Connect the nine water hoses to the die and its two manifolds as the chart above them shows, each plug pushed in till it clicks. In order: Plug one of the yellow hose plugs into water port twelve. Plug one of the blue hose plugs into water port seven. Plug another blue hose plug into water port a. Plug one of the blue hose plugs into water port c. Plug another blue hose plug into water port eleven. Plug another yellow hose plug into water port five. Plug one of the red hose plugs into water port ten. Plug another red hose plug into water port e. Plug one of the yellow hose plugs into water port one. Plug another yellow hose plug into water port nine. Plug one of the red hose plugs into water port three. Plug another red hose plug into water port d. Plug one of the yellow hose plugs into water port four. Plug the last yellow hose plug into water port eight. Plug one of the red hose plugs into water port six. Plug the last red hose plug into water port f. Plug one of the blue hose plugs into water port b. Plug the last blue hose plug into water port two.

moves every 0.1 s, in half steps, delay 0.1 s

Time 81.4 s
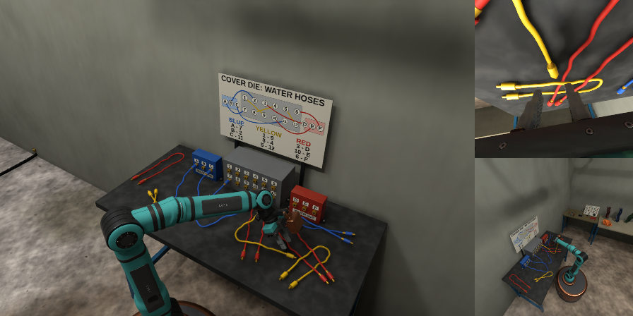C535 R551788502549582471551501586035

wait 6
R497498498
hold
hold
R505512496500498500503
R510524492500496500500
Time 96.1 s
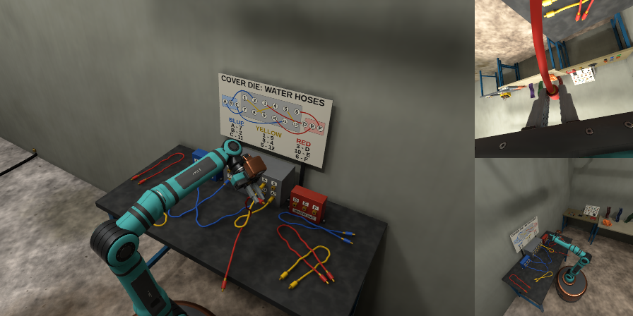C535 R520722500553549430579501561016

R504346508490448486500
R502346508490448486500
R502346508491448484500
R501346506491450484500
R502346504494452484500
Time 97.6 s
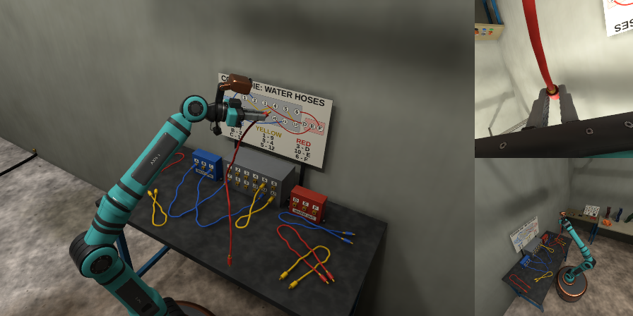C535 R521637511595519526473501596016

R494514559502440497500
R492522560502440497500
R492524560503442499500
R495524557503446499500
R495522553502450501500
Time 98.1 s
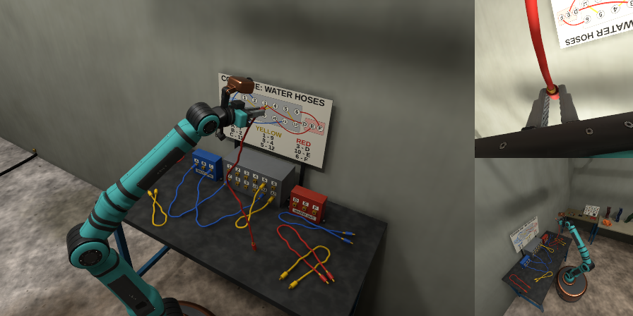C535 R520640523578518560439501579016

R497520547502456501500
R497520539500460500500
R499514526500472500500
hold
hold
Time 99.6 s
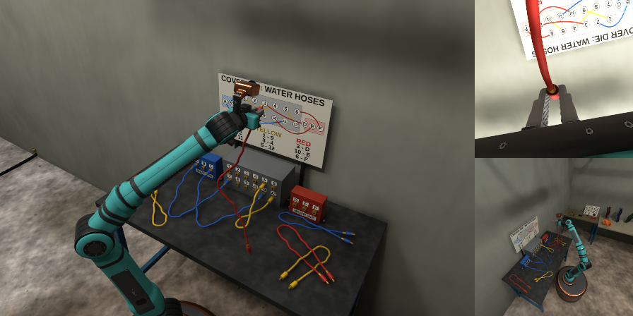C535 R519645534554518582416501555016

hold
R498526506496500502500
R498558518491500506500
R497590529486500510500
R495608535482500512500
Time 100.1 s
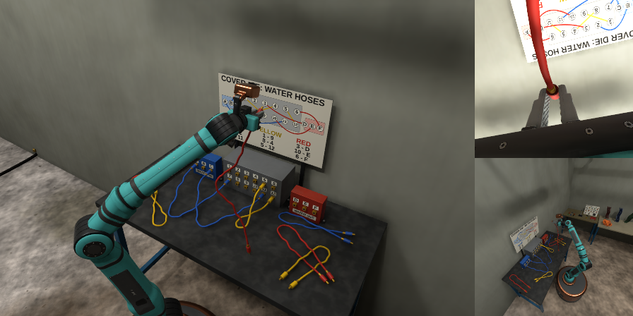C535 R519649535554520582416501555016

R494620540479500512500
R493628542478500514500
R494630544478500514500
R494630544480500515500
R492630543481500514500
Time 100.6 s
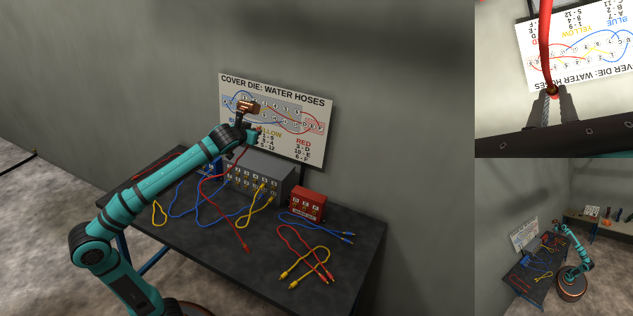C535 R518678545551537577416501555016

R492628543483498510500
R489628544484498509500
R491628545487500508500
R491630545487500508500
R491630545490500508500
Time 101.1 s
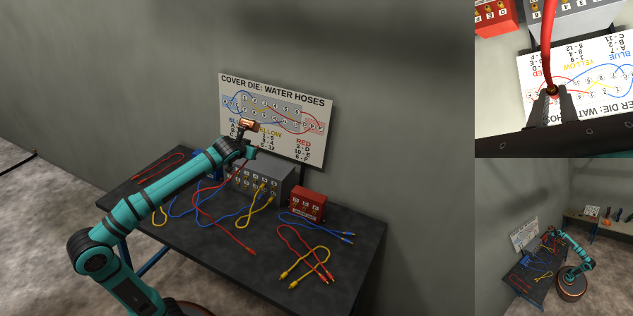C535 R516703554548549573416501555016

R489632544490500508500
R489632544488500506500
R490630546487498508500
R492628548487498508500
R492626548489500509500
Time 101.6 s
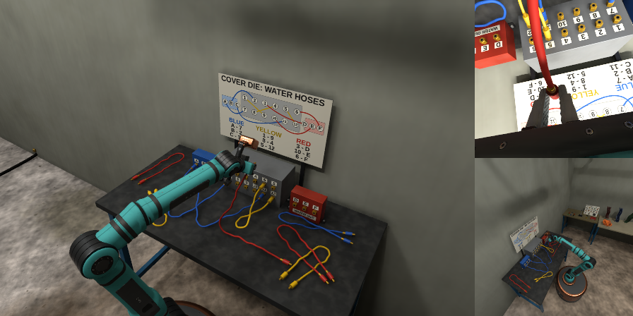C535 R515734565545558568416501554016

R493628546490500508500
R490628546490500508500
R489628548488500506500
R489624548488500506500
R489618544491500506500
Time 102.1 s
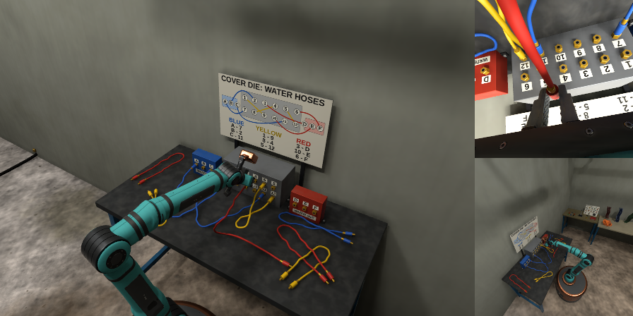C535 R513760575542565564416501555016

R494608537494500505500
R498594530495500504500
R503580524
R506566516
R506552512
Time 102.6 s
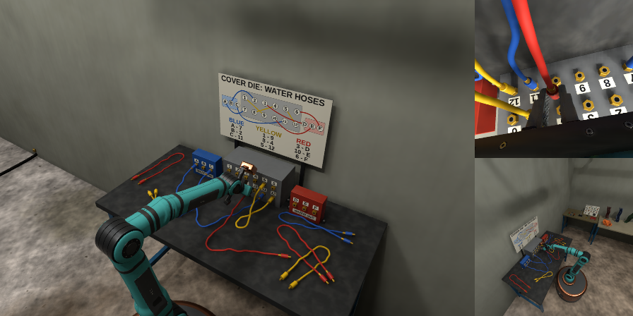C535 R513783583540570560416501555016

R504536508
R502522504
hold
hold
hold
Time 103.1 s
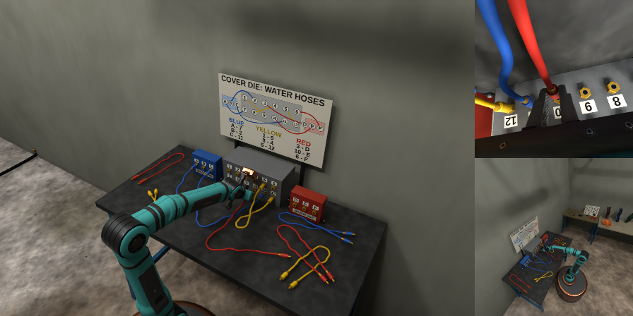C535 R514791585540570560416501555016

hold
hold
R498496499
R497496501
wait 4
R502496501
R504496505
R506496509
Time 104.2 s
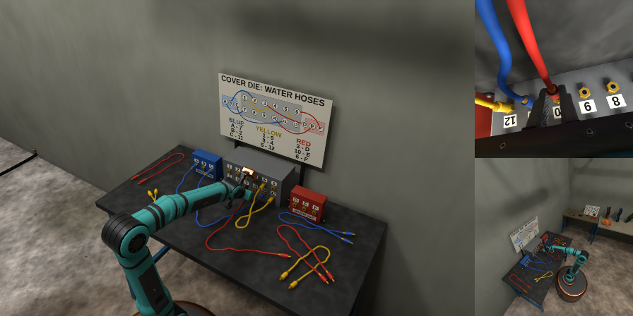C535 R514791586540570560416501555016

R506496512
R506498512
R506498512
R508498510
R508498510
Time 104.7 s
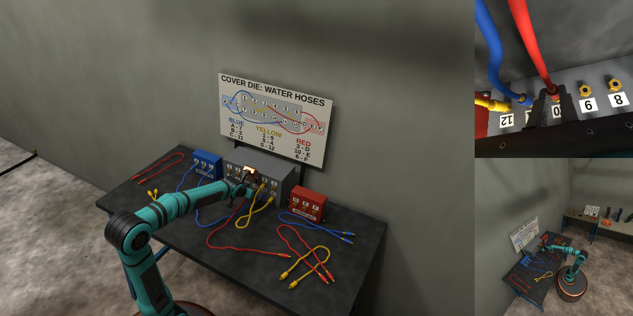C535 R515790588540570560416501555016

R508498510
R506498512
R508498513
R508498513
R510498514
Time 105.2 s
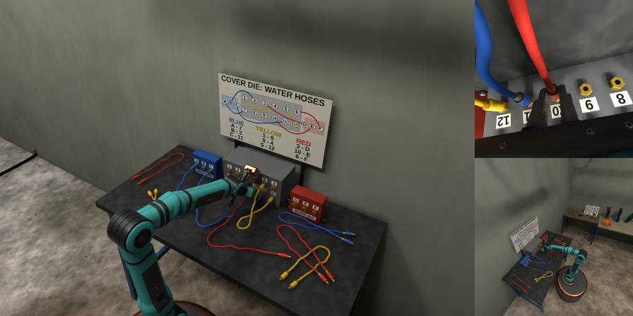C535 R516790590539570559416501555016

hold
hold
R504498505503498499500
hold
hold
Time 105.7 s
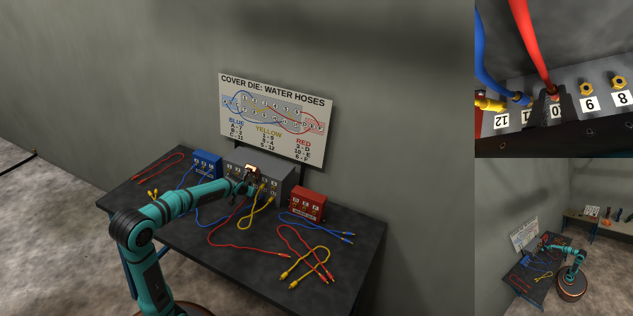C535 R517790591539570559416501555016

hold
hold
R502498501
R499498497503500499519
R498498496
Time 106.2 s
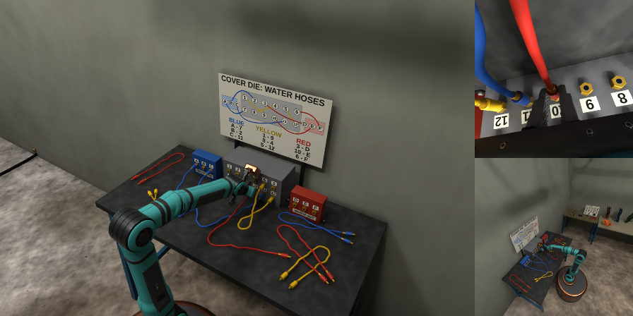C535 R517790591539570559416501554017

hold
hold
R498494496
R494478488
R489456478500502500500
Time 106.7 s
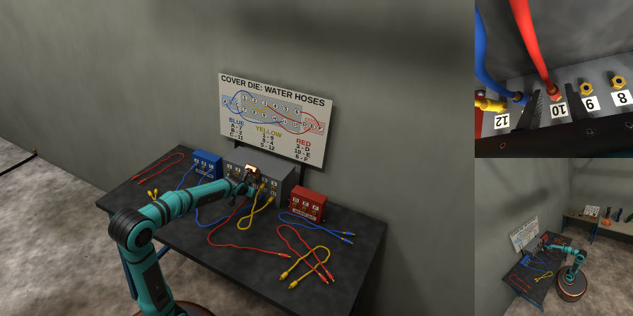C535 R517790591539570560416500554035

R493422457500510500500
R501398438497520501500
R518382418497534501500
R529380401496546502500
R543396381495556504500
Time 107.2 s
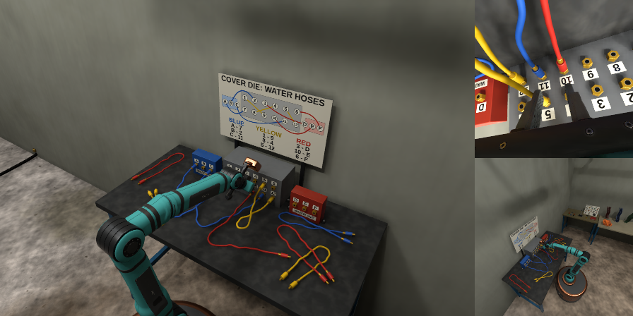C535 R517772580546571554424500565035

R551422363494564505500
R555468349494568508500
R557512343494568508500
R554550343494566508500
R551572348494562508500
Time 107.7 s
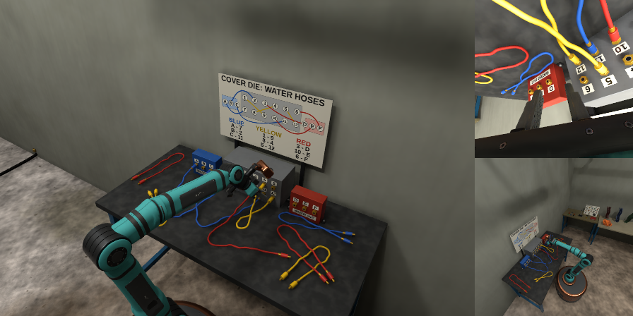C535 R528763550560575527460499592035

R549580351494560508500
R547578350496560509500
R548564349498562511500
R548552349498562511500
R543546367499556509500
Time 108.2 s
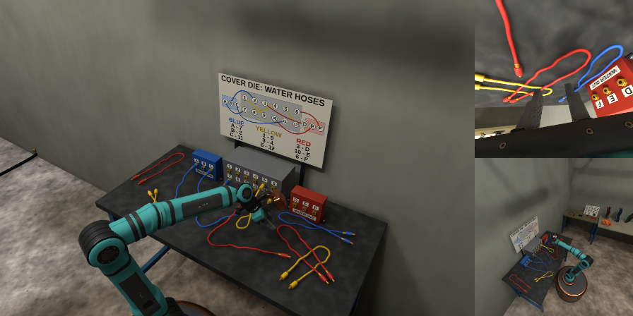C535 R539778518560580499503499600035

R534548390498546506500
R522548430498530503500
R509546465
R502530487
R498516496
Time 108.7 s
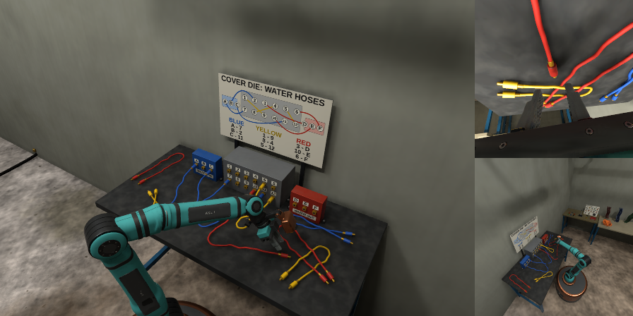C535 R544788500555582484528500596035

hold
hold
hold
R509512497500502500500
R517526497
R524540497500504500500
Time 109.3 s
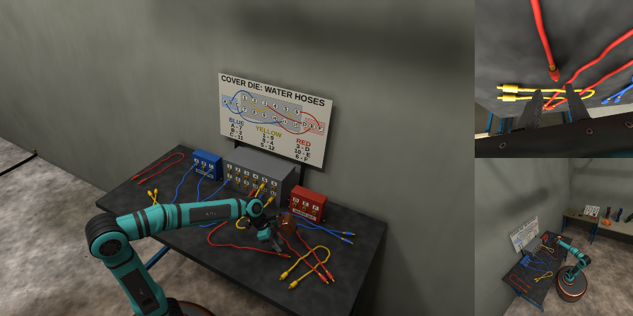C535 R545790500555582483529501596035

R524544497
R515542496
R508538496502502501500
R502530497
R501524498
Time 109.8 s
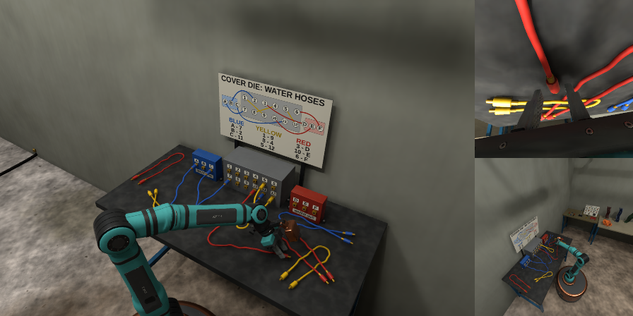C535 R549800500554582482531501595035

R498514499
hold
hold
R498498499500500500465
hold
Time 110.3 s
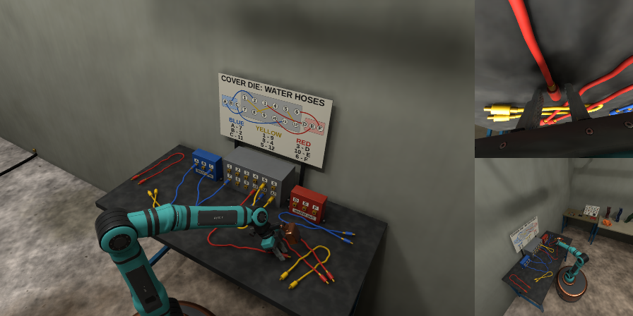C535 R549802500554582482531501595032

hold
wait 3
R498480499
R500460500500498500500
R505438513500486500500
R514426529500472500500
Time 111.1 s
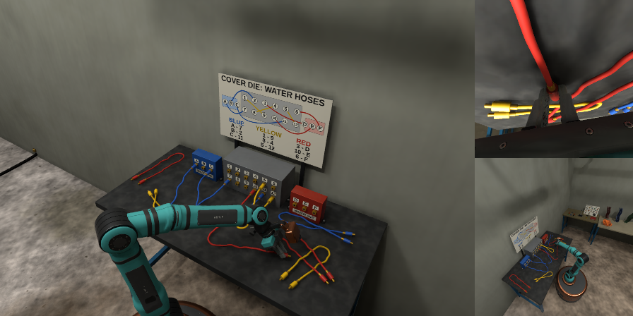C535 R549800500554582482531501595016

R523432547500456500500
R530446559501446498500
R533462569501440498500
R535468573501440498500
R536472575501438498500
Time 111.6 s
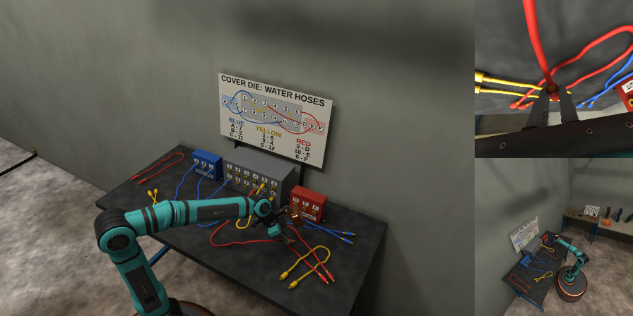C535 R554788510556583498501501600016

R536474578501438498500
R536476578503438499500
R533476579503438499500
R533474576503436499500
R529472574503436499500
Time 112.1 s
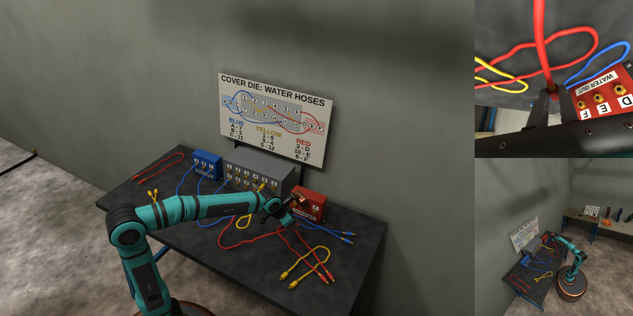C535 R562783527552582523457501590016

R527470570503438499500
R525470566503442499500
R522488559502450501500
R521510551502460501500
R517532539500474500500
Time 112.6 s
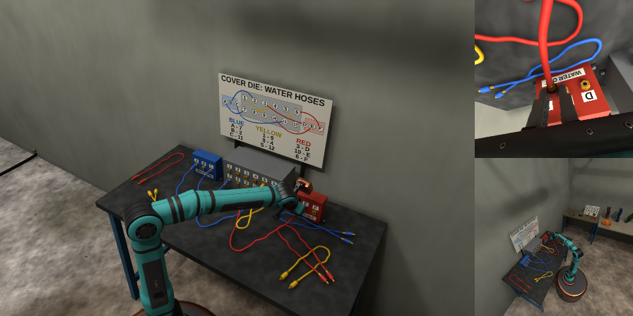C535 R568778542537582543423501564016

R512544528500486500500
R506542516
R503534509
R502520504
hold
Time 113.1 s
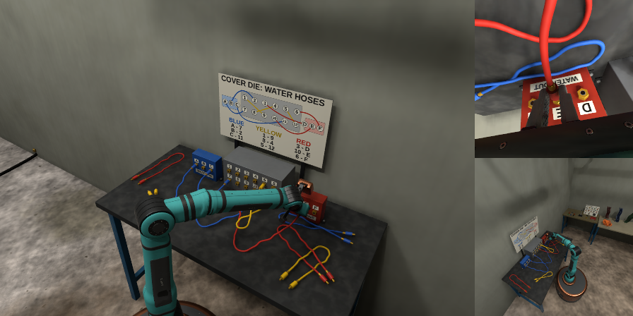C535 R571786549531582547416501554016

hold
hold
hold
R500496500
R502496504
R504496508501498498500
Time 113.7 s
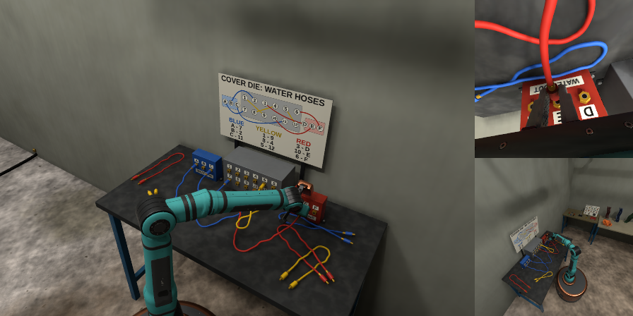C535 R571787549531582547416501554016

R506496509
R506496509
R506496509
R505498511
R506498512
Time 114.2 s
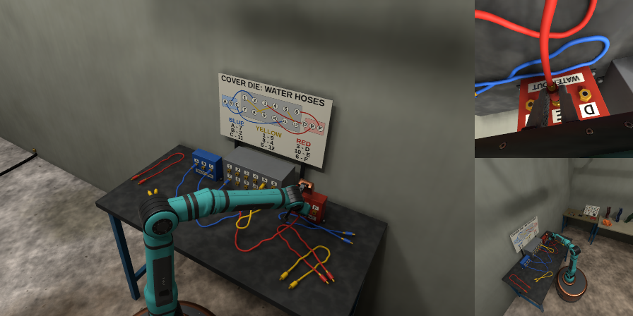C535 R573787551532582548416501554016

R506496512
R506498512
R508498513
R508498513
R510498514
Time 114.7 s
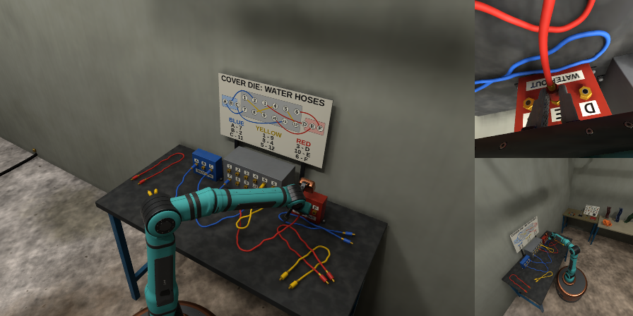C535 R574787553531582547416501554016

hold
hold
R502498501
R498498499501502498519
R497498498
hold
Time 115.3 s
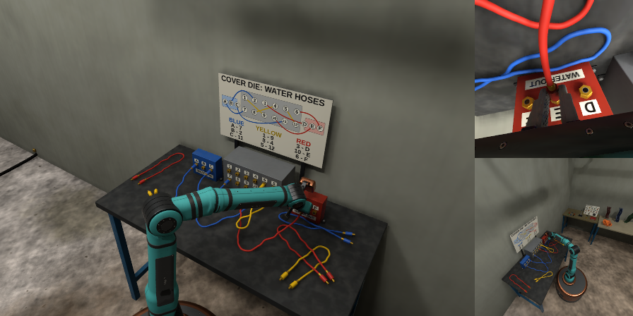C535 R575787554531583547416501554027

hold
R495492497
R491476489
R480456484
R446436487501496498500
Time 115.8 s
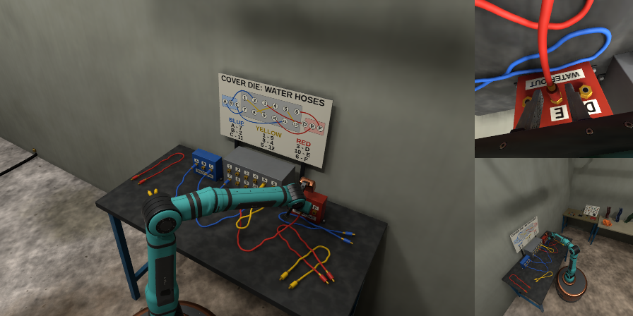C535 R574786553531582547416501554035

R409428498501490498500
R374434513500486500500
R354442526500482500500
R344456533500482500500
R339464540502480501500
